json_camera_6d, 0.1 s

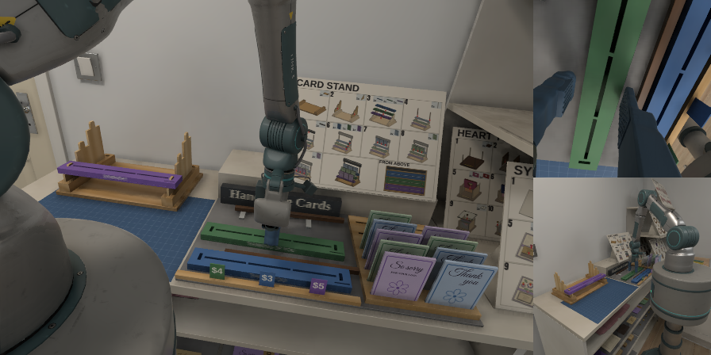R 12 140 696, -9 92 38, -14 36 -92, 58. Base. Camera 478, 8 -89 -45
{"arm": {"position": [0.012, 0.140, 0.696], "rotation": [0.986, 0.135, -0.093, -0.136, 0.362, -0.922], "gripper": 0.058}, "base": [0.000, 0.000, 0.000]}

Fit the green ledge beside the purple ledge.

{"arm": {"position": [0.010, 0.150, 0.699], "rotation": [0.987, 0.135, -0.093, -0.136, 0.362, -0.922], "gripper": 0.058}, "base": [0.000, 0.000, 0.000]}
